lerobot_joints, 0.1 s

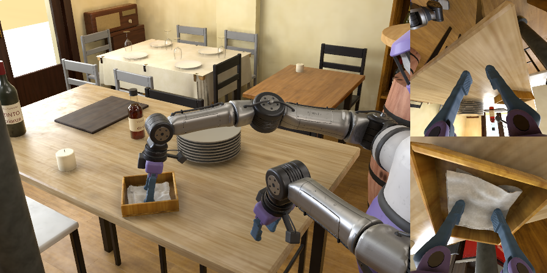R joints 103 17 -121 30 117 -77 13, 726 -310 26, 21 -2 -98, 6 100 0, 56. L joints 108 23 -96 98 -71 64 -171, 469 -21 69, 7 -42 -91, 91 40 -11, 30. Torso joints 280. Camera 738 740 711, -16 -88 -44, -98 19 -3
{"right_j1.pos": 103.1, "right_j2.pos": 17.0, "right_j3.pos": -120.8, "right_j4.pos": 30.0, "right_j5.pos": 116.6, "right_j6.pos": -76.5, "right_j7.pos": 12.6, "right_grip.pos": 56, "left_j1.pos": 107.9, "left_j2.pos": 22.6, "left_j3.pos": -96.3, "left_j4.pos": 97.8, "left_j5.pos": -70.8, "left_j6.pos": 63.7, "left_j7.pos": -171.5, "left_grip.pos": 30, "t1.pos": 279.9}

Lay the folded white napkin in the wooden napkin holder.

{"right_j1.pos": 102.6, "right_j2.pos": 16.6, "right_j3.pos": -120.9, "right_j4.pos": 29.3, "right_j5.pos": 116.5, "right_j6.pos": -76.4, "right_j7.pos": 12.4, "right_grip.pos": 56, "left_j1.pos": 107.8, "left_j2.pos": 22.5, "left_j3.pos": -96.3, "left_j4.pos": 97.5, "left_j5.pos": -70.7, "left_j6.pos": 63.7, "left_j7.pos": -171.7, "left_grip.pos": 30, "t1.pos": 279.6}
